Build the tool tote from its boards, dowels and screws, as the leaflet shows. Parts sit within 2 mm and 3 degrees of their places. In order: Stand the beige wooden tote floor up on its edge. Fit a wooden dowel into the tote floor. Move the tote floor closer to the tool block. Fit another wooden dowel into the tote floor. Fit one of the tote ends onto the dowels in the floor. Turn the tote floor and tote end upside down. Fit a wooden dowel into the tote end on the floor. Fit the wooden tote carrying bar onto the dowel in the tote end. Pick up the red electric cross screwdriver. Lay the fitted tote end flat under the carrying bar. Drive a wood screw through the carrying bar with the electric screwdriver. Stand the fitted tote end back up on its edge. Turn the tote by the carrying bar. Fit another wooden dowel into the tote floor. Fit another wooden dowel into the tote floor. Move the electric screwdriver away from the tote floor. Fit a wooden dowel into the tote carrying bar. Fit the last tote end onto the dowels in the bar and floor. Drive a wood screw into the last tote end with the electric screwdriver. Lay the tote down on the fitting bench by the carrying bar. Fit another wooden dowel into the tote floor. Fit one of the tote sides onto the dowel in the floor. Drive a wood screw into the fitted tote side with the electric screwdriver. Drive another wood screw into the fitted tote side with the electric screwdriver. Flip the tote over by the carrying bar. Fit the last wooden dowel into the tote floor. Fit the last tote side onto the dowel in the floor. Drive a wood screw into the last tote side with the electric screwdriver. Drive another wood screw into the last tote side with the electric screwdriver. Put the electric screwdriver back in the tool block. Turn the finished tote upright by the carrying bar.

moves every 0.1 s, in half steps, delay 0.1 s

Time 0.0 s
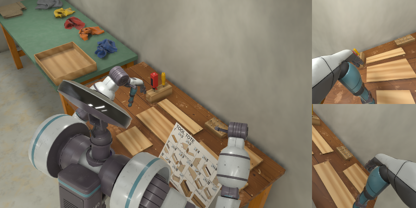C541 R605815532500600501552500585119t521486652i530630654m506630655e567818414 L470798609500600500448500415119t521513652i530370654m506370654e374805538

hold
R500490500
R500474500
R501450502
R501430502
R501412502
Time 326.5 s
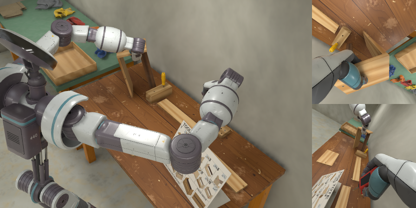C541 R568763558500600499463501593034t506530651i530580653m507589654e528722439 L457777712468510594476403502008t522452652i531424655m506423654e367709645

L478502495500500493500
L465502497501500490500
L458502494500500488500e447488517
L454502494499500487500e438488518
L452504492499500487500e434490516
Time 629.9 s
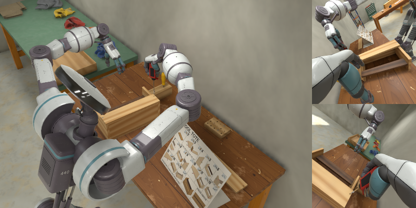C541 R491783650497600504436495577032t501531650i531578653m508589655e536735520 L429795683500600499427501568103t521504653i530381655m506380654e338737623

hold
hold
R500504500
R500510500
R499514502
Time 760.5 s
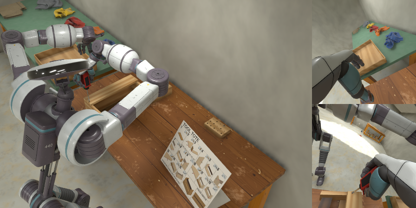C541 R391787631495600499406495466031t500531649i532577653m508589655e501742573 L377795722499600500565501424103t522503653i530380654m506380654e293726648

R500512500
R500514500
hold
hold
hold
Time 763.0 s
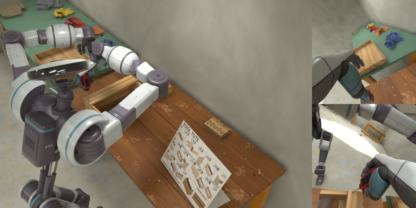C541 R391789631495600500406495465032t501531649i531578653m507589655e501744573 L377795722499600501565501424103t522503653i530380654m506380654e293726648

R499518502
R499518502
hold
R501520503
hold
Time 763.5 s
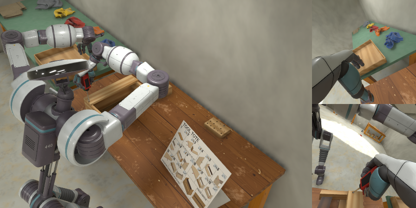C541 R391790631495600500406495465032t501531649i531578653m507589655e501744573 L377795722499600501565501424103t522503653i530380654m506380654e293726648

hold
hold
hold
R499518502
R500520500
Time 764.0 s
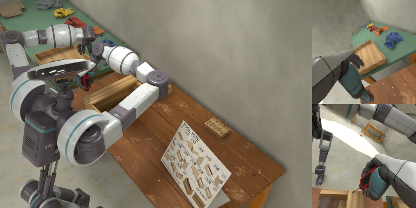C541 R391790631495600500406495465032t501531649i531578653m507589655e501745573 L377795722499600501565501424103t522503653i530380654m506380654e293726648

hold
hold
hold
hold
R501520503
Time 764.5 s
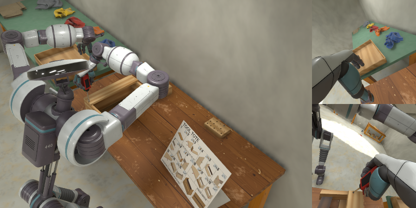C541 R391790631495600500406495465032t501531649i531578653m507589655e501745573 L377795722499600501565501424103t522503653i530380654m506380654e293726648

hold
hold
hold
R499520502
hold
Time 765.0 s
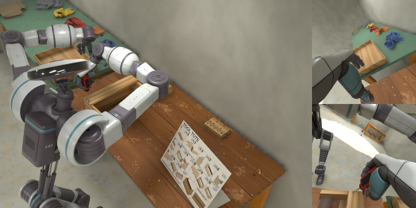C541 R391791631495600500407495465032t501531649i531578653m507589655e501745573 L377795722499600501565501424103t522503653i530380654m506380654e293726648

hold
R501520503
hold
hold
hold
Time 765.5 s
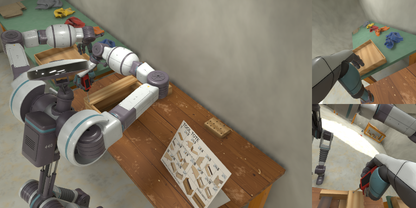C541 R391791631495600500407495465032t501531649i531578653m507589655e501745573 L377795722499600501565501424103t522503653i530380654m506380654e293726648

R501520503
hold
R499520502
hold
hold
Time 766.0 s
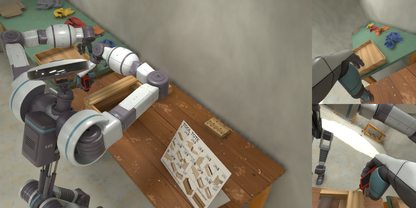C541 R391791631495600500407495465032t501531649i531578653m507589655e501745573 L377795722499600501565501424103t522503653i530380654m506380654e293726648

R501520503
hold
hold
hold
hold
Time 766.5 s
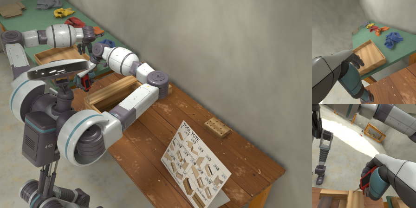C541 R391791631495600500407495465032t501531649i531578653m507589655e501745573 L377795722499600501565501424103t522503653i530380654m506380654e293726648

hold
hold
R501520503
hold
hold
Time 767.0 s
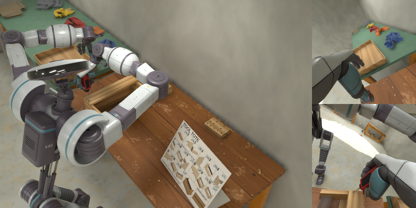C541 R391791631495600500407495465032t501531649i531578653m507589655e501746573 L377795722499600501565501424103t522503653i530380654m506380654e293726648

R499520502
hold
hold
R501522503
R501520503
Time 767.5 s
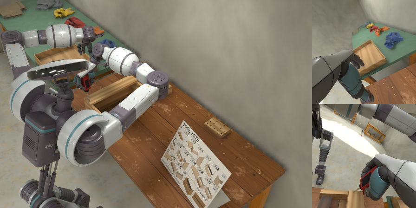C541 R391792631495600500407495465032t501532649i531578652m507590655e501746573 L377795722499600501565501424103t522503653i530380654m506380654e293726648

hold
R501520503
hold
hold
R501520503
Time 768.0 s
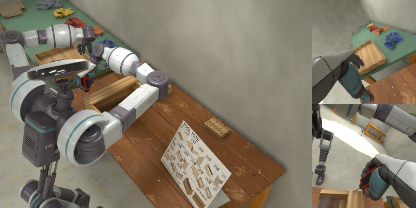C541 R391792631495600500407495465032t500532649i531578652m507590655e501746573 L377795722499600501565501424103t522503653i530380654m506380654e293726648

hold
R501522503
hold
R501520503
hold
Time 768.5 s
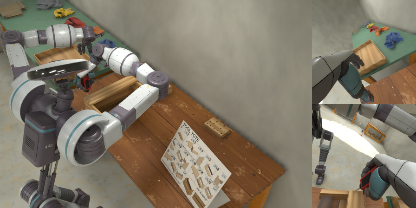C541 R391792631495600500407495465031t500532649i531578652m507590655e501746573 L377795722499600501565501424103t522503653i530380654m506380654e293726648

hold
hold
hold
hold
hold
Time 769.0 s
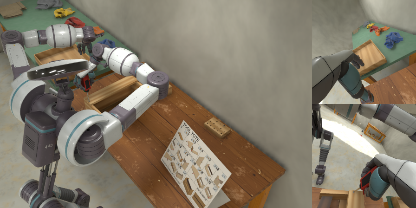C541 R391792631495600500407495465031t500532649i531578652m507590655e501746573 L377795722499600501565501424103t522503653i530380654m506380654e293726648

R499520502
hold
R501520503
hold
R501520503
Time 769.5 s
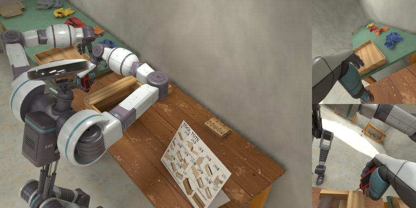C541 R391792631495600500407495465031t500532649i531578652m507590655e501746573 L377795722499600501565501424103t522503653i530380654m506380654e293726648

hold
hold
R501520503
hold
hold
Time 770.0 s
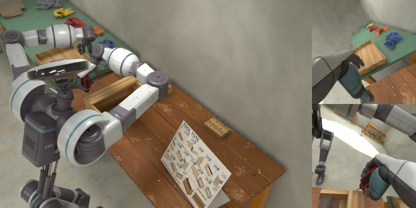C541 R391792631495600500407495464031t500532649i531578652m507590655e501746573 L377795722499600501565501424103t522503653i530380654m506380654e293726648

hold
hold
hold
R501520503
hold
R501522503
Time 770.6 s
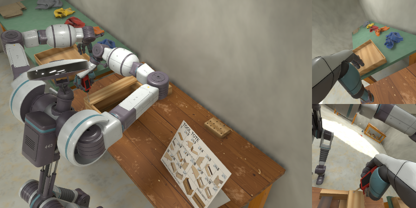C541 R391792631495600500407495464031t500532649i531578652m507590655e501746573 L377795722499600501565501424103t522503653i530380654m506380654e293726648

hold
R501520503
hold
hold
hold
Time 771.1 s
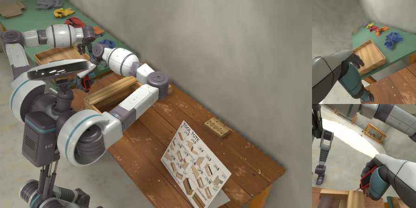C541 R391792631495600500407495464031t499532648i531578652m507590655e501747573 L377795722499600501565501424103t522503653i530380654m506380654e293726648

hold
R501504504
R501486504
R499472504
R500460500
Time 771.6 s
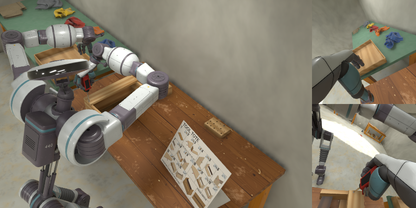C541 R391790632495600499406495465033t506531651i532581653m506589655e501745573 L377795723499600500565501424103t522503653i530380654m506380654e293726648

R501454498t516546483i498473489m500481494e500474500
R501458498e500472500
R500474500
R500490500t513546483
hold
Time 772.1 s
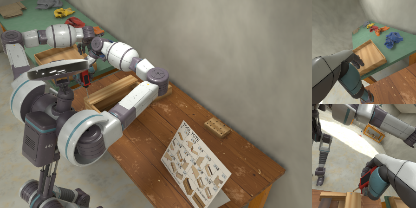C541 R391782631495600499406495466034t507530651i532581653m506589655e501741573 L377795722499600501565501424103t522503653i530380654m506380654e293726648

R500498500
R500494500t513546483m501481493
R500480500
R507464498
R535466495500508500500t513545484i497474490e529480476
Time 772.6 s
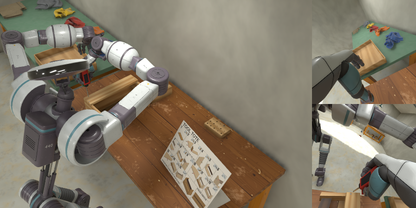C541 R391780631495600499406495466033t504531650i532580653m507589655e501740573 L377795722499600500565501424103t522503653i530380654m506380654e293726648

R571480491501516498500e555486456
R601496488501522498500e578492434
R615508487502524501500e583502425
R618512488502524501500e580504420
R615516487501524498500e575508418
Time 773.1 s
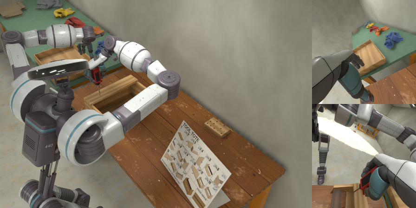C541 R412777629496600501402496481032t501532649i530579653m507589655e515737561 L377795722499600500565501424103t522503653i530380654m506380654e293726648

R612512488501524496500e566504419
R612514488501526498500e562504418
R612512488501526498500e559506415
R615514487501524496500t516544485e552506416
R615512487503524497500e545502418
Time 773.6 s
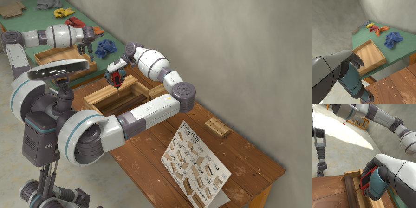C541 R442782626498600502400498503032t501532649i530579653m507589655e532739540 L377795722499600500565501424103t522503653i530380654m506380654e293726648

R615514487501524498500e544502416
R615516487501526498500e538506420
R614514488501526496500e533506423
R613510490503526497500e528504425
R614514488503526499500e525506428
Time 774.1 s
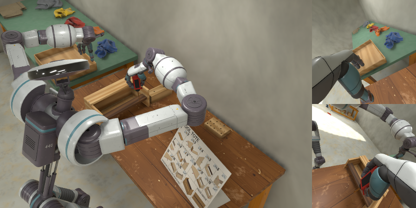C541 R471785623500600504403499526032t500532649i530578653m507589655e542741519 L377795722499600501565501424103t522503653i530380654m506380654e293726648

R614516488503526499500e522506431
R611514490501526498500t516544485i499476490e518506436
R613514490501528498500e514506439
R613514490502528501500e512506441
R613516490502528501500e511506444
